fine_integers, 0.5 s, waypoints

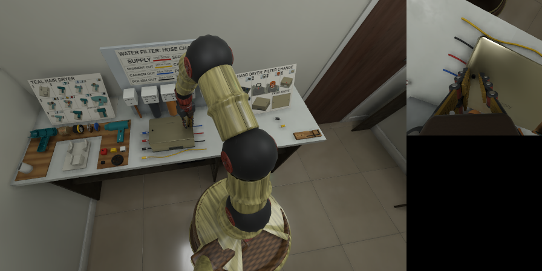R 588 -79 131, 0 0 -100, -7 100 0, 20. Head -32 59. Camera 38 155 993, 44 -27 -86, -52 -85 0
58792,-7929,13142,-1153,31389,-17,1997,-5511,10284

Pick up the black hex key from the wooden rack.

53661,-16019,15649,-8847,30131,-33,3001,-5507,10284
